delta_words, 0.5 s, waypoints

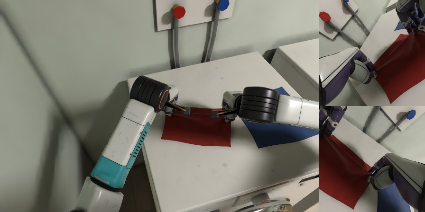R 186 559 427, 1 100 4, 3 -4 100, 0, tips 17 45 118, 21 59 122, 4 57 121, -12 55 120, -27 57 107. L 10 551 454, 1 100 4, -32 4 -95, 0, tips 15 -39 122, 21 -52 120, 4 -50 123, -12 -48 120, -28 -50 106. Camera 608, -4 76 65, 100 5 0

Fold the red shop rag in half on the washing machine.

R right 10 up 64 away 56 tipaway 5 tipright 1t501509496i499490497m500498499r500500500l500500500 L right 8 up 58 away 56 tipaway 5 tipright 1 open 1t503479490i499510496m501506497r500500500l500500500
